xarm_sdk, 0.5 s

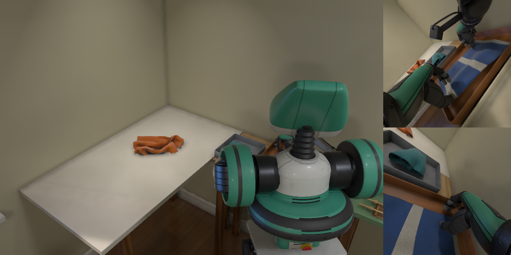R 675 -194 27, 18 9 -98, 86 46 20, 31, tips 15 24 125, 24 69 125, 6 70 126, -10 40 67, -21 39 59. L 462 -130 55, 22 9 -97, -89 -40 -24, 31, tips 15 -24 124, 24 -70 125, 6 -70 125, -10 -41 66, -21 -39 60. Base. Camera -786 408 1072, 85 -7 -51, -8 -100 0
right.set_servo_cartesian([674.9, -193.9, 26.9, 168.2, 0.3, 118.1])
right.set_gripper_position(271)
right.move_thumb(15.0, 24.2, 124.8)
right.move_index(23.6, 69.5, 125.4)
right.move_middle(6.2, 70.0, 125.6)
right.move_ring(-9.9, 40.2, 66.5)
right.move_little(-20.8, 38.9, 59.5)
left.set_servo_cartesian([462.1, -130.1, 54.7, -165.9, -0.4, -66.0])
left.set_gripper_position(275)
left.move_thumb(15.1, -23.7, 124.1)
left.move_index(23.6, -69.6, 125.3)
left.move_middle(6.2, -69.9, 125.3)
left.move_ring(-9.8, -40.5, 66.3)
left.move_little(-21.5, -39.1, 59.7)
base.move(0.0, 0.0, 0.0)

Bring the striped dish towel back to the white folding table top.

right.set_servo_cartesian([675.2, -194.4, 25.3, 168.2, 0.3, 118.1])
right.set_gripper_position(277)
right.move_thumb(16.0, 23.2, 123.8)
right.move_index(23.5, 70.1, 126.1)
right.move_middle(6.2, 69.0, 124.9)
right.move_ring(-10.0, 40.2, 66.7)
right.move_little(-20.4, 38.8, 59.3)
left.set_servo_cartesian([459.7, -132.7, 42.3, -166.0, 0.1, -66.0])
left.move_thumb(14.4, -23.8, 124.9)
left.move_index(23.6, -69.5, 125.2)
left.move_middle(6.0, -69.9, 124.8)
left.move_ring(-9.8, -40.6, 66.5)
left.move_little(-21.2, -39.1, 58.8)
base.move(-0.2, -0.2, 0.0)
